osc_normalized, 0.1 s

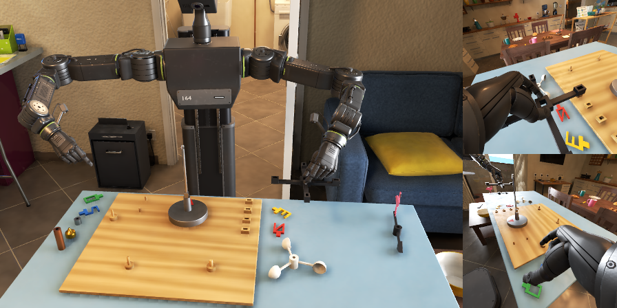R 396 -367 162, -28 48 -83, 86 51 0, 44, tips 13 1 104, 13 78 105, 6 36 62, -8 34 55, -18 33 49. L 563 295 168, -8 -53 -85, -99 14 0, 14, tips 13 -22 104, 13 -58 105, 5 -38 52, -8 -36 47, -18 -35 43. Base. Camera 1603 70 797, -88 1 -47, 3 100 -2

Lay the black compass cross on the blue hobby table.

[0.001, 0.002, 0.000, 0.000, 0.000, 0.000, -0.09, 0.000, 0.000, 0.000, 0.000, 0.000, 0.000, 0.000, 0.000, 0.000, 0.000, 0.000, 0.000, 0.000, 0.000, 0.000, 0.019, 0.114, -0.091, 0.003, -0.007, 0.009, 1.00, 0.000, 0.000, 0.000, 0.000, 0.000, 0.000, 0.000, 0.000, 0.000, 0.000, 0.000, 0.000, 0.000, 0.000, 0.000, 0.000, 0.000, 0.000]
